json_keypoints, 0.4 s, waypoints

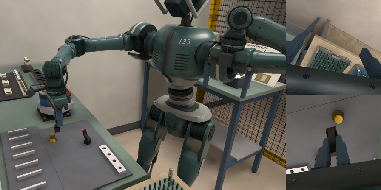R 526 -209 84, -1 0 -100, -28 -96 0, 11. L 253 291 302, 0 0 -100, 0 100 0, 110. Base. Camera 934 519 536, -72 -58 -38, -64 76 6
{"right": {"points": [527.4, -208.9, 204.4, 530.8, -193.5, 84.4, 522.0, -223.5, 84.4]}, "left": {"points": [252.9, 291.1, 421.7, 252.9, 356.0, 301.7, 253.1, 226.0, 301.8]}, "base": [0.0, 0.0, 0.000]}

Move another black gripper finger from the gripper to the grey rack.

{"right": {"points": [538.6, -175.7, 156.7, 541.2, -165.5, 36.7, 535.6, -184.9, 36.6]}, "left": {"points": [252.8, 291.1, 421.8, 252.8, 355.9, 301.7, 253.0, 225.9, 301.9]}, "base": [0.0, 0.1, 0.000]}
